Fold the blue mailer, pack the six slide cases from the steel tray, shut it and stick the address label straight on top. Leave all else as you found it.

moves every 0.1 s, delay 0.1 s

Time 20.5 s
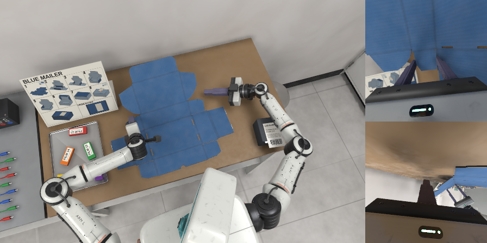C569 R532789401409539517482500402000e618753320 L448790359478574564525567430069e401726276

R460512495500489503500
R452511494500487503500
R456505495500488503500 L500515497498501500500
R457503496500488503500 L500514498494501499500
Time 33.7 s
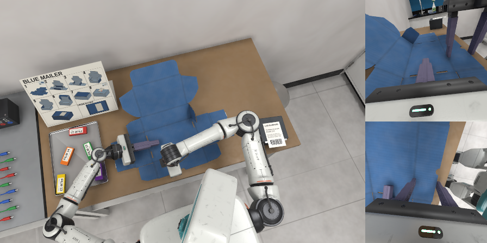C569 R493797312498600505532505405070e563731338 L477794339589532531532502405000e392762249

R496500511501501500500
R496498511496501498500 L497526497
R496496512489501496500
R496494513482501494500
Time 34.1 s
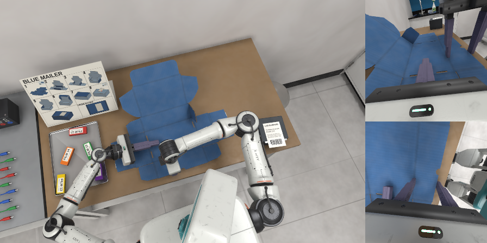C569 R493797312502600497532497405070e563731338 L477794339589532531533502405000e392762249

R496494514477501493500
R495495514477501493500
R495496515480501494500
R495497515489501497500
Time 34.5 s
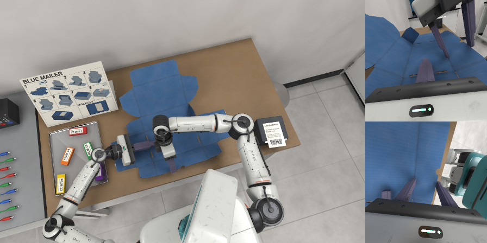C569 R492793313513591462530460413069e559736337 L477794339589532531533502405000e392762248

R496499514500502500500
R497503509513502504500
R499507503523501508500
R501509498528501509500
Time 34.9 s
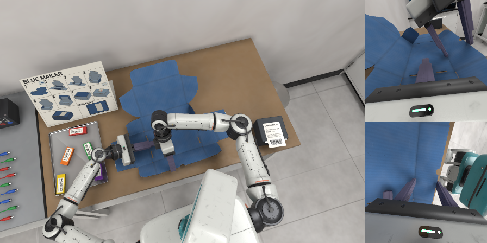C569 R492792314512593464529462412070e557736337 L477794339589532531532502405000e392762248

R502508494528501509500
R502508493526500509500
R501509497522499508500
R499506500513499505500
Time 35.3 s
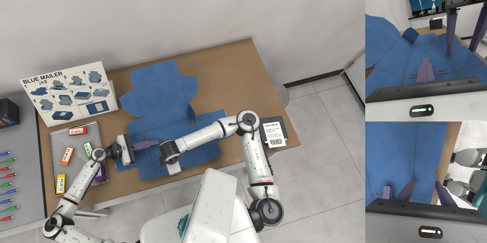C569 R493795311499600504531505405068e563729338 L477794339589532531532502405000e392762249

R499503501
hold
hold
hold
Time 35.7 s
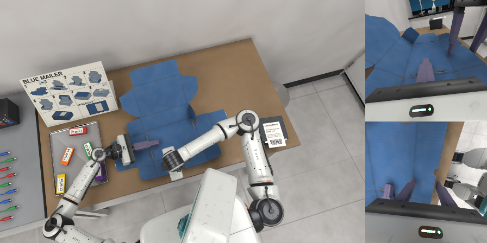C569 R493796311496599512531513406068e562728338 L477794339589532531532502405000e392762249

hold
R498501505
R497501508
R498499507499501499500
R499495504498501499500
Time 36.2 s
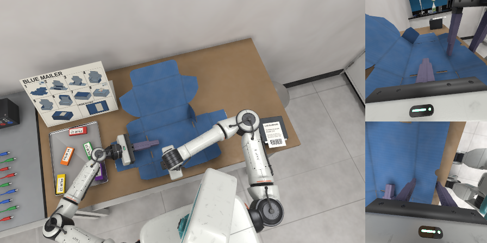C569 R493796312496599512531512406068e563728338 L477794339589532531532502405000e392762249

R497487507497500499500
R496480512496500499500
R494477517496500499500
R493479521496500499500
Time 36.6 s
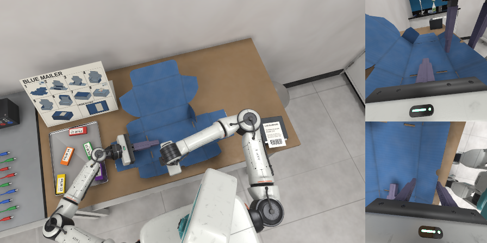C569 R492791314498600507531507405069e563726338 L477794339589532531532502405000e392762248

R492483525497500499500
R491487528497500499500
R489493532
R488499535500501500500
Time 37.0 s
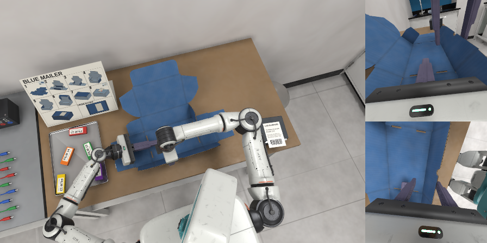C569 R489783322500600500532500405069e562723338 L477794339589532531533502405000e392762248

R488505536
R489510535
R491515530
R493517524
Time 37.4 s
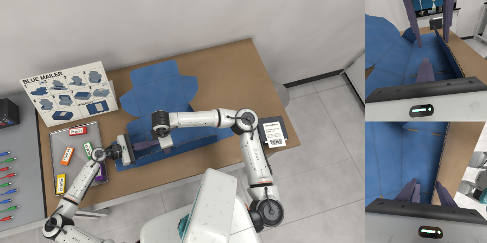C569 R485783336501600499531499405068e559724337 L477794339589532531533502405000e392762249

R495513515
R497508508
R498506506
R499505504
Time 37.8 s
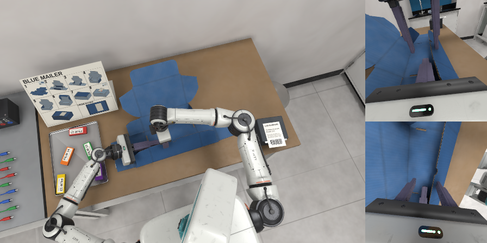C569 R483787341500600499531499405069e557726337 L477794339589532531533502405000e392762249

R503495491
R508484475
R511484466
R513489466500500500500e512490501
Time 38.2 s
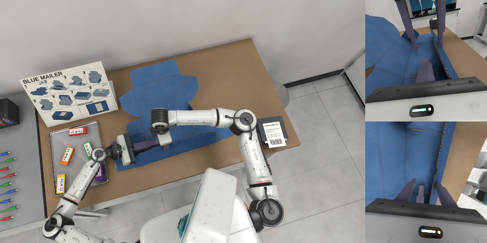C569 R485784336500600500531500405068e559724337 L477794339589532531532502405000e392762248

R520488471
R527484478
R530482486
R528483492
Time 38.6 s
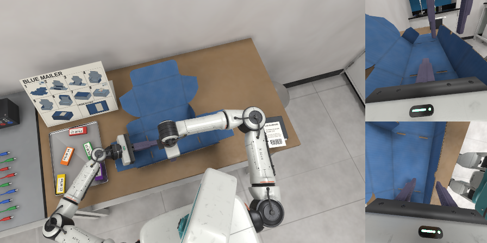C569 R493777323500600501531501405068e566720338 L477794339589532531532502405000e392762249

R518488496
R508495499
R502499501
hold
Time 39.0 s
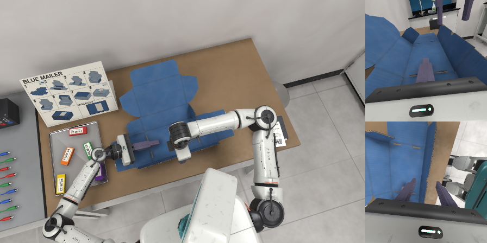C569 R502772320500600501531501405068e574718338 L477794339589532531532502405000e392762249

hold
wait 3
R499502503
hold
hold
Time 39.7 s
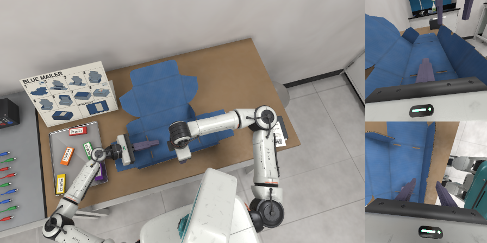C569 R502772320500600500531500405068e574718338 L477794339589532531532502405000e392762249

hold
R518502501502500501460
R537502500505500502460
R545502500507500502460
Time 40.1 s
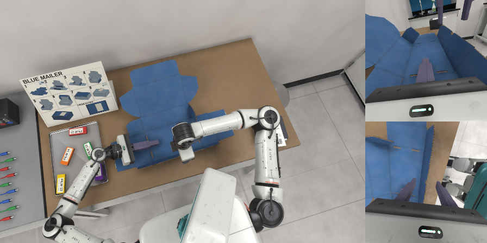C569 R507772320499600503531503405068e577718338 L477794339590532531532502405000e392762249

R544502500507500502500
R544502499506500501460
R544503500506500501460
R542507502506500501472
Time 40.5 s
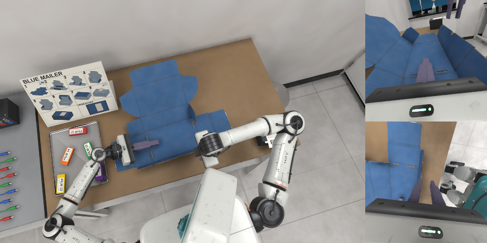C569 R527772319495599514531515406027e598719334 L477794339589532531532502405000e392762248

R538514505505500501500
R530530512e539516477
R520544519
R511546526
